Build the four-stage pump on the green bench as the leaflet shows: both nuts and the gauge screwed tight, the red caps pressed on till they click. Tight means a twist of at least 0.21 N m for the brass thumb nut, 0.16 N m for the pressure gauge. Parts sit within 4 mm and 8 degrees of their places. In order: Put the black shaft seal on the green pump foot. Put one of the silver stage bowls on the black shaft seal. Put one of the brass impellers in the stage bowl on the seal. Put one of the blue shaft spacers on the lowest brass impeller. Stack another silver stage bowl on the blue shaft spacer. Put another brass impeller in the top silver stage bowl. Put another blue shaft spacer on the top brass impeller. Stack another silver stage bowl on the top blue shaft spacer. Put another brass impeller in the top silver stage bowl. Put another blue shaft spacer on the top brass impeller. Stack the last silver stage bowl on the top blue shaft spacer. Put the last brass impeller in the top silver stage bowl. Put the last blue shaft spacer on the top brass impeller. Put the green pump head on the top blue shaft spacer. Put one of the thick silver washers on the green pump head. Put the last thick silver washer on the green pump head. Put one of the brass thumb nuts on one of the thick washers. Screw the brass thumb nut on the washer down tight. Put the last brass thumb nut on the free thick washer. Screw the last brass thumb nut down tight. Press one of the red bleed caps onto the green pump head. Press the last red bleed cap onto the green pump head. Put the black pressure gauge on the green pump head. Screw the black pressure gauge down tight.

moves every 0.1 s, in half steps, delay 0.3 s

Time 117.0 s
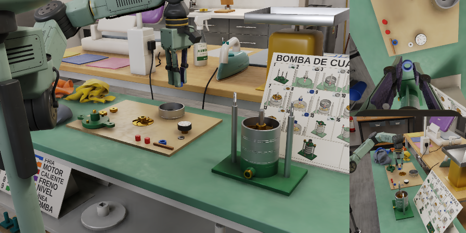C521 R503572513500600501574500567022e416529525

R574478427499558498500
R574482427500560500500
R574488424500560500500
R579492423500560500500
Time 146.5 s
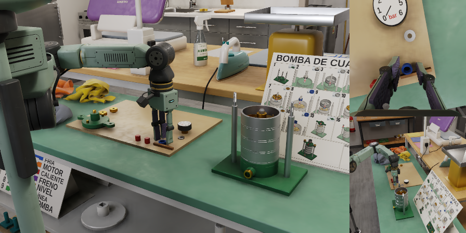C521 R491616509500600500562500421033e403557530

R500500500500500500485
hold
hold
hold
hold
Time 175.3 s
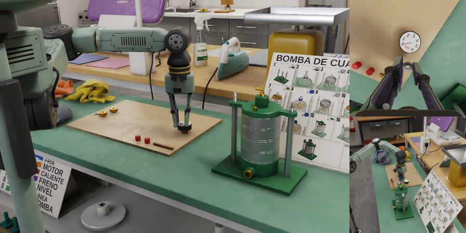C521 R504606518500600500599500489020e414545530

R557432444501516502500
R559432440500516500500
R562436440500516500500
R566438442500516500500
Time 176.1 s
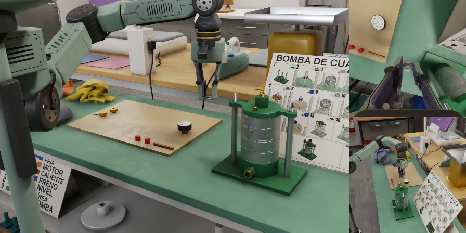C521 R523579499500600500596501472020e438532524

R565454435502514499500
R568460429502516499500
R573472428500516500500
R577480427500516500500
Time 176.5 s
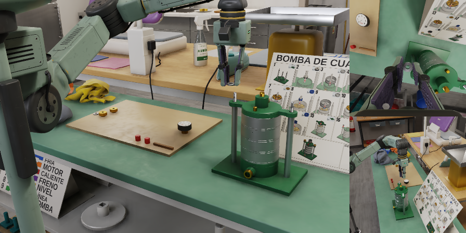C521 R539564485500600500592500460020e455526515

R578490426500516497500
R578500426500516497500
R574506432500514497500
R565510443500512497500
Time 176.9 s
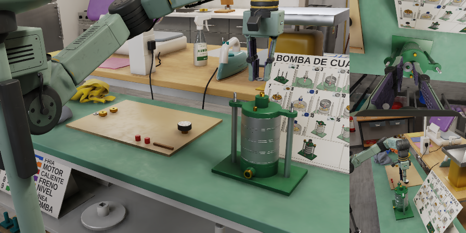C521 R555558469499600500586501449020e473524502

R536524468500508497500
R512536487
R501530502
hold
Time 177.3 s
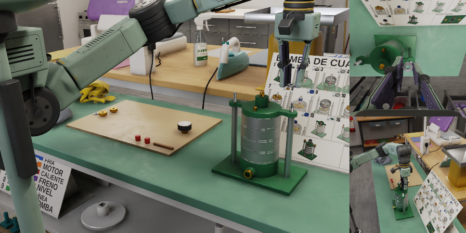C521 R570560456499600500581500441020e488526486

hold
hold
R494504490
R486506481
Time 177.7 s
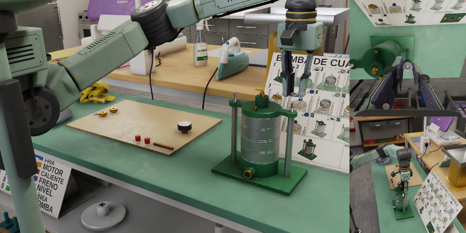C521 R570564455500600500580500441020e489529487

R488508484
R496508493
R500512500
R500512500
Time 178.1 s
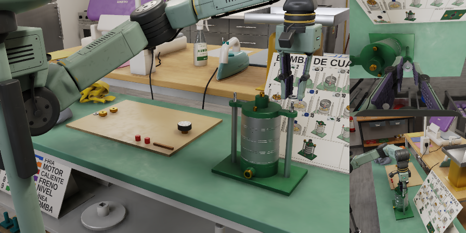C521 R569565453500600500580500441020e489529487

R500512500
R500512500
R500508500
hold
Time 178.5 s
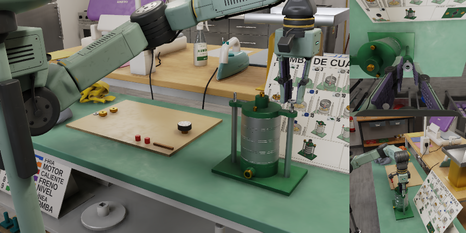C521 R568568452500600500581500441020e489529488

hold
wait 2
R500510500
R499522498
R500524500e498502504
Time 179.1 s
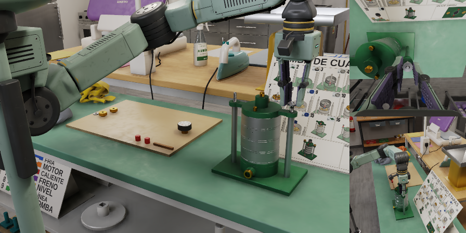C521 R568569452500600500581500441020e489530489

R502518499
R502508499
hold
hold
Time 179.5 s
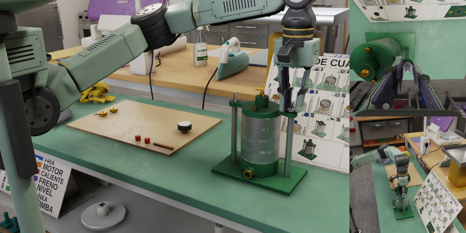C521 R568573452500600500581500441020e488531490

R500502500500500500514
R500502500500500500512
hold
hold
hold
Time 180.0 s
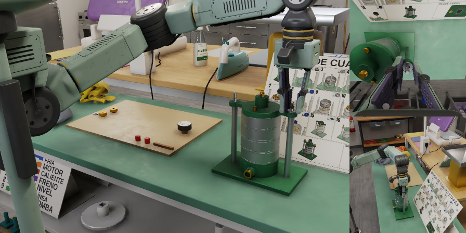C521 R568573452500600500581500441021e488531490

hold
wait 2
R500472500
R494442502500500500506
R475430517500496500500
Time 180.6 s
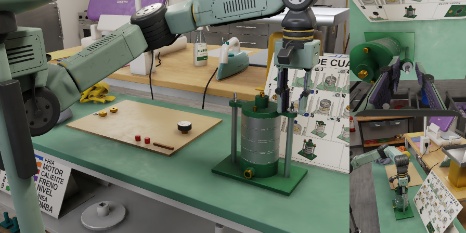C521 R568573452500600500581500441032e488531490

R455440537500492500500
R437462558500490500500
R423486567500488500500
R416502571500486500500
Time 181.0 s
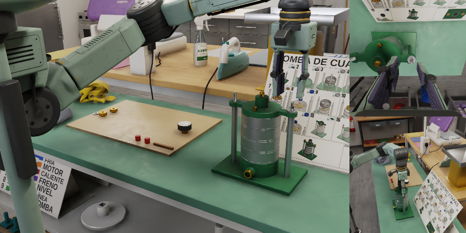C521 R565562455500600500582500442038e487527489

R412510572500486503500
R413518574500486503500
R419524574498486501500
R420526576498486501500
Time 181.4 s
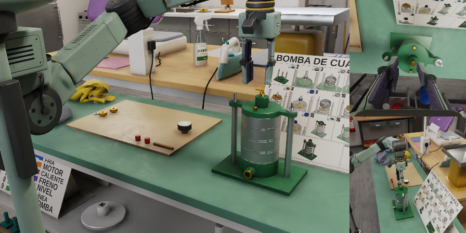C521 R548559469501600501587499450038e471523503

R420528576500486503500
R422526574500486503500
R423524573498486501500
R422522572498486501500e405512525
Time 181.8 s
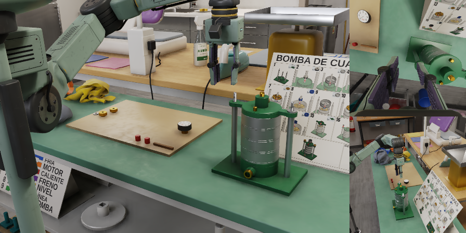C521 R531564485501600500591499459038e451525516

R419522571500486503500
R417522573501486502500
R419524571500486500500
R419528571498486501500
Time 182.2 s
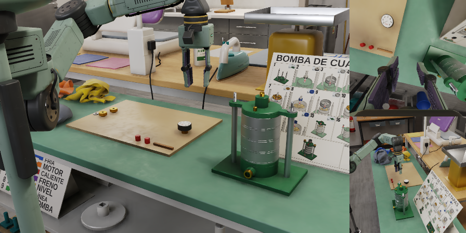C521 R514569500501600500595499469038e431528523

R419530571500486503500
R423528570501486502500
R423528573501486502500
R423526573501486502500
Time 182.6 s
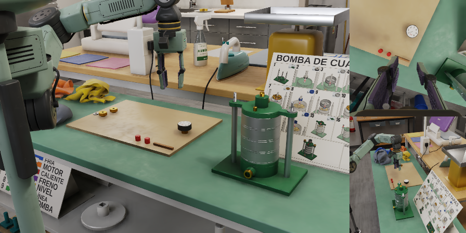C521 R496575515501600500598499479038e410534526

R419526574500486503500e426518483
R420526570500486500500e428490470
R422526572500486500500e431490467
R423526570501486502500e443506475
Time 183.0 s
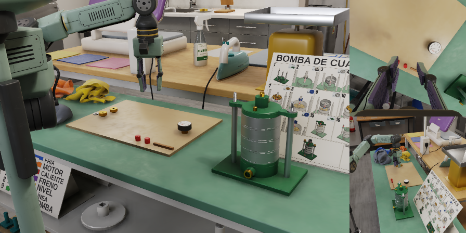C521 R479581531500600500599500490038e393540524

R423528576501486502500
R423526579500486500500
R421526577500486500500
R419524571501486502500
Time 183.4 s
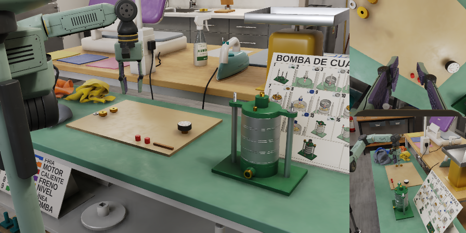C521 R462586546500600500600500500038e379540518

R418526567501486502500
R421524567501486502500
R420526570501486502500
R426530568503486500500
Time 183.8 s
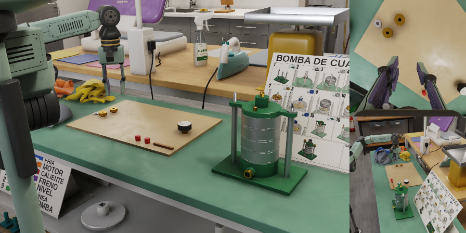C521 R447591560500600499600500509038e371545515

R431536561503486500500
R453544541501490502500
R474550522
R491552508
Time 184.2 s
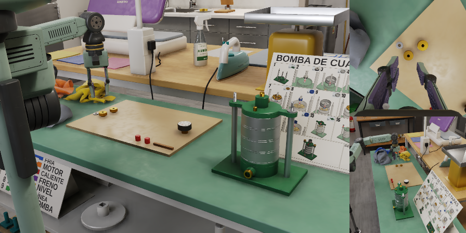C521 R428598576500600500598500521038e366549513

R497546503
R499528498
hold
hold
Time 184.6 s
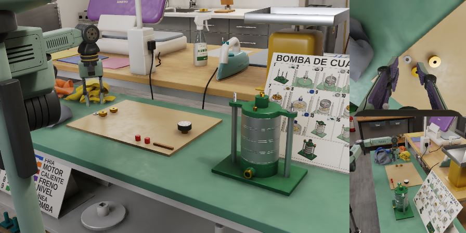C521 R423609580500600500597500523038e364554512

hold
R503518500
R502534499
R502534499499500498500
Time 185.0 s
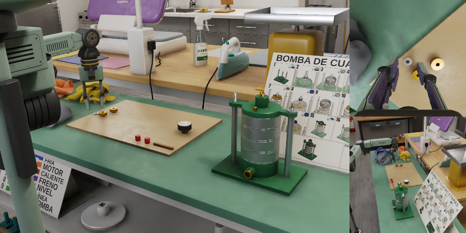C521 R423611580500600500597500524038e364556512

R500522500
R500510500
hold
hold
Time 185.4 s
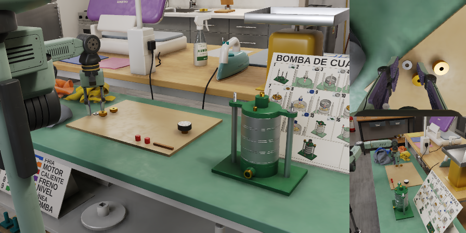C521 R423617580500600500597500524038e364559512

R500502500500500500472
hold
hold
hold
hold
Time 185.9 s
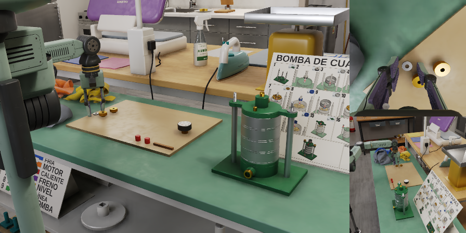C521 R423617580500600500597500524036e364559512

hold
hold
hold
hold
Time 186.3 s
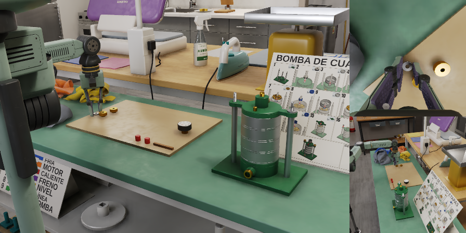C521 R423617580500600500597500524020e364559512

hold
R502478499
R502454499
R502444499
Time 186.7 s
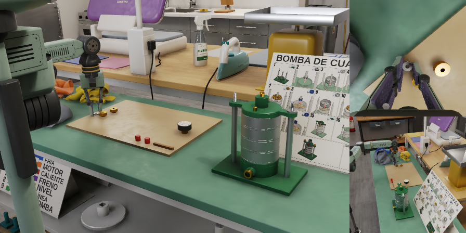C521 R423617580500600500597500524019e364559512

R500454497
R499472498
hold
R500500500
